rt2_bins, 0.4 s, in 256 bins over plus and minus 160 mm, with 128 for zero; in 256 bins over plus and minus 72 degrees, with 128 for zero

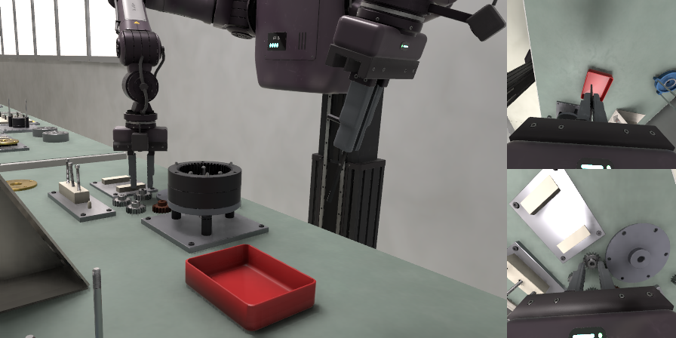R 413 -152 38, 0 0 -100, -86 51 0, 24. L 460 428 222, 4 -26 -97, 99 14 0, 5. Base. Camera 855 725 293, -64 -74 -22, -76 65 4

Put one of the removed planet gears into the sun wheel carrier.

0 128 129 127 128 128 128 200 128 128 128 128 128 128 255 128 128 128
